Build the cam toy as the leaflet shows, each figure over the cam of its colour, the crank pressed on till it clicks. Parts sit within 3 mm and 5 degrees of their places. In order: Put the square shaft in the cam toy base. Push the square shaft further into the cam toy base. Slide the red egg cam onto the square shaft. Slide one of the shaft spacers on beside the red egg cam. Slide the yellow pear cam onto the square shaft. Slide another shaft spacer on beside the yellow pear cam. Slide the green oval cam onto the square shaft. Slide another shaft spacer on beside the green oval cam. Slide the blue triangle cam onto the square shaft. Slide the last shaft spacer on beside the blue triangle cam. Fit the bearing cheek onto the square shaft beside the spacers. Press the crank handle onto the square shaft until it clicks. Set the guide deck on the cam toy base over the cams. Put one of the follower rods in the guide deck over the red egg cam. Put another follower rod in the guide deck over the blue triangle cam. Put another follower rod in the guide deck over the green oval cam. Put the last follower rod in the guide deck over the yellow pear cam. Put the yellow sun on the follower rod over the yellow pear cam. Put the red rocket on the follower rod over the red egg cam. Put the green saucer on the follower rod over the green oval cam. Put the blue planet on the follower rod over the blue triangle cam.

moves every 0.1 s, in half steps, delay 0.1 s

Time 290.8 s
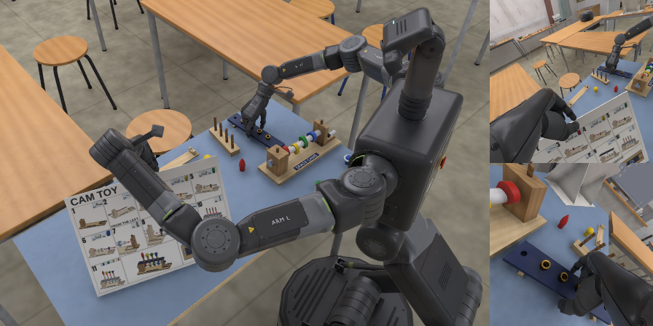C545 R507779566499600500431500428035t515512625i515581626m507544574r490540566l479539559e590698569 L439707448532594511530500405000t515462625i516445626m506457574r490460566l479461559e484684372

Rt501512498i501488498m500500498r500500498l500500498
Rt502524495i503476495m500500497r500500497
R500496500t502530493i503470492m500500497l501500497
R500490500m500500497r500500497
R500478500t502530493i503470492m500500497r500500497l501501498
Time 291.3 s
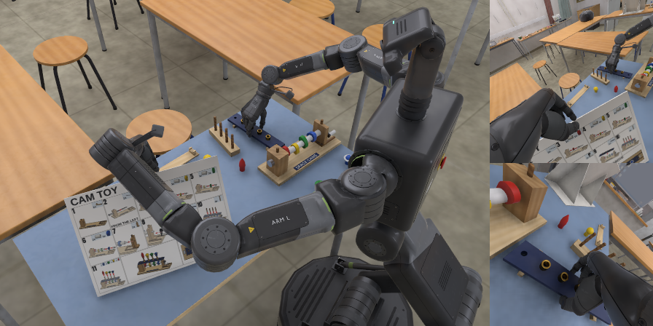C545 R507779566499600501431500428029t515516624i515577625m507544571r490540563l479539557e590698569 L439707448532594511530500405000t515462625i516445626m506457574r490460566l479461559e484684372

R502466500t502526494i504474494m500500497l500500498e501476506
R500452500t501520496i503480496m500500497r500500497l500500498e504468507
R500446500t501515498i502485498m500500497l500500498e502468508
R502462500t500512498i500488498m500500497r500501497l500501498
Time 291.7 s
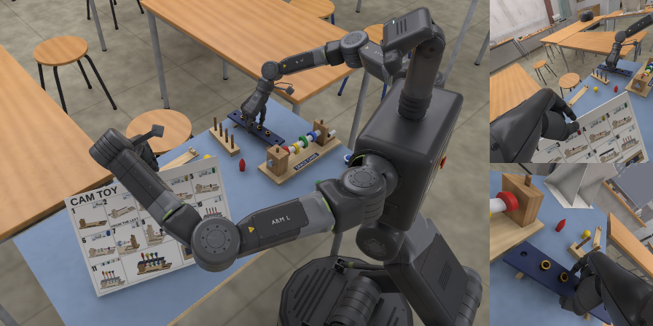C545 R507772566499600501430500428029t515516624i516577625m507544567r491540560l479539554e591693570 L439707448532594511530501405000t515462625i516445626m506457574r490460566l479461559e484684372

Rt500510499i500490499m500500497l500501498
Rt500509499i500491499m500501498
Ri501490499m500501498r499501499l500501499
Rt501511499i502489499r499501499l500501499
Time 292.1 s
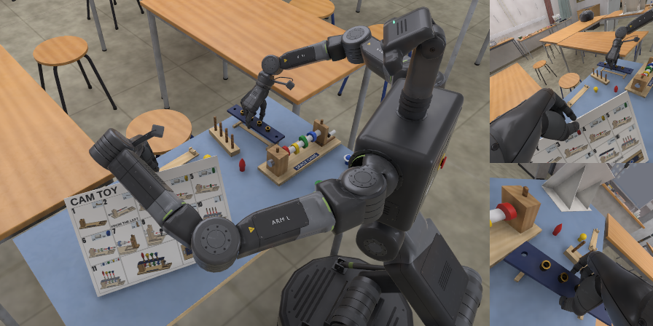C545 R507768566499600501430500428031t515515624i514578625m507544564r491541557l479540552e592690571 L439707448532594511530500405000t515462625i516445626m506457574r490460566l479461559e484684372

R509490496500492500500t501513498i502487498
R521476486500478500500t501514498r500501499
R528466481500468500500
R532464478498464500500t500515498i501486498r500501499
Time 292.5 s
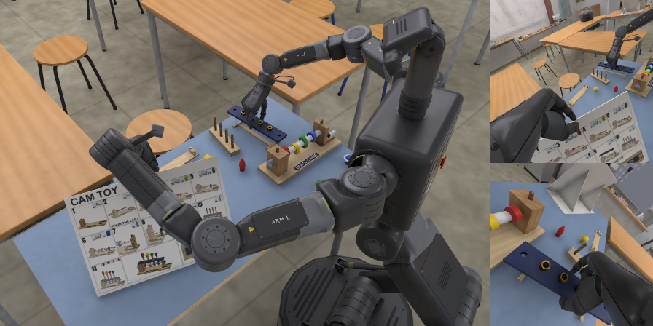C545 R509766565499600501436500423031t515515624i515577625m507545562r490542556l478541551e593690572 L439707448532594511530500405000t515462625i516445626m506457574r490460566l479461559e484684372

R532464478498462499500t501515498i501485498
R532464480500462498500
R530462480500464500500
R532464480500464500500t501514498i502487498
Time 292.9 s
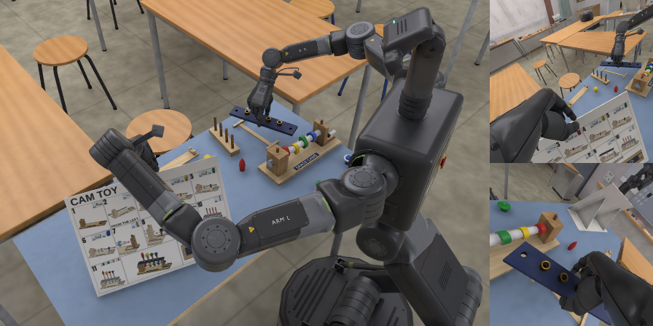C545 R515759561500600500458500409030t515515624i515577626m507545562r490543556l478541551e594686572 L439707448532594511530500405000t515462625i516445626m506457574r490460566l479461559e484684372

R532466478500464498500t501513498
R533468477500464498500t501512498i501488498
R533468475500462498500
R533468475500462498500t501513498i501487498
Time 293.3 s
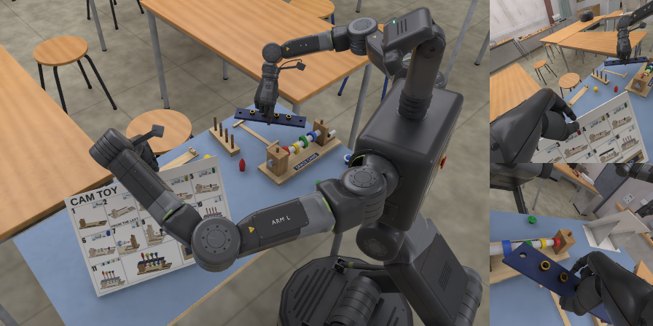C545 R521753556500600500483500401031t515515624i516577626m507545562r490543556l478541551e595683573 L439707448532594511530500405000t515462625i516445626m506457574r490460566l479461559e484684372

R532472473500464498500
R534474473500464498500t501515498i501486498
R536478472498464500500
R536482472498464500500
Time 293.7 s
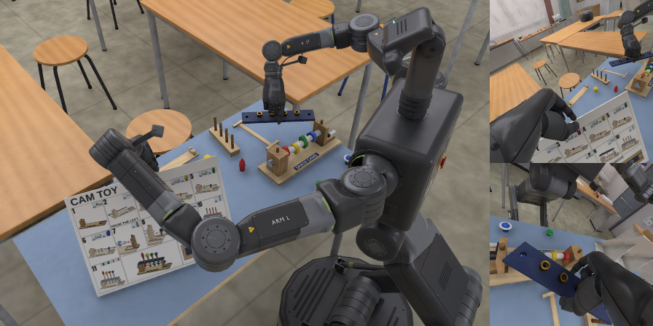C545 R527747550501600500510500400031t515515624i515577626m507545562r490543556l478541551e595680573 L439707448532594511530500405000t515462625i516445626m506457574r490460566l479461559e484684372

R538486472500464498500
R537486468500462498500
R537490466500462498500t501513498i502487498
R537494466500464500500i502488498
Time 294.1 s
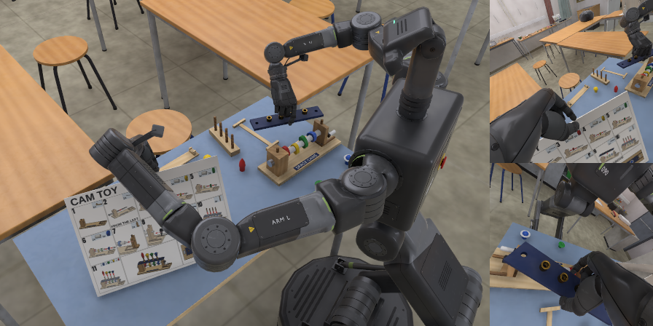C545 R534744544501600500536499407031t515515624i515577625m507545562r490543556l478541551e596679573 L439707448532594511530500405000t515462625i516445626m506457574r490460566l479461559e484684372

R539498466500464500500i501488498e496492499
R539498466500464498500t501514498i501487498e493490498
R533504469500468498500t501515498i501485497
R525518477500478500500t501516498
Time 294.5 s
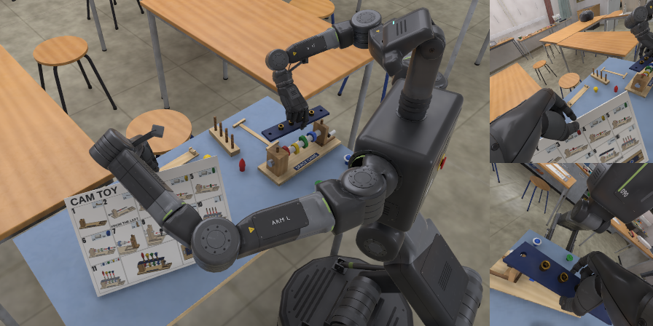C545 R542744537501600500559499419031t515515624i515577625m507545562r490543556l478541551e596677573 L439707448532594511530500405000t515462625i516445626m506457574r490460566l479461559e484684372

R517524487500488500500
R509514496t501515498
R504502499
hold
